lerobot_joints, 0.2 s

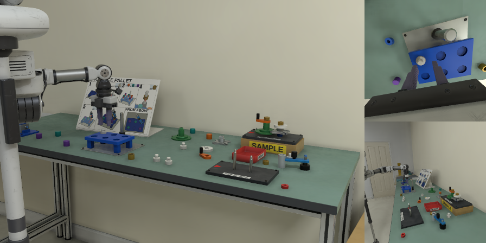R joints -73 96 86 98 84 93 142, 718 210 106, 0 0 -100, 22 -97 0, 36. Torso joints 640. Base. Camera -367 -1213 500, 73 65 -21, 66 -75 1
{"j1.pos": -73.0, "j2.pos": 95.8, "j3.pos": 86.5, "j4.pos": 98.0, "j5.pos": 83.9, "j6.pos": 92.8, "j7.pos": 141.8, "grip.pos": 32, "t1.pos": 639.8, "forward.pos": 0.0, "left.pos": 0.0, "turn_left.pos": 0.0}

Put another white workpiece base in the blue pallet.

{"j1.pos": -71.0, "j2.pos": 96.2, "j3.pos": 86.3, "j4.pos": 100.4, "j5.pos": 83.3, "j6.pos": 92.7, "j7.pos": 137.4, "grip.pos": 32, "t1.pos": 639.8, "forward.pos": 0.0, "left.pos": 0.0, "turn_left.pos": 0.0}
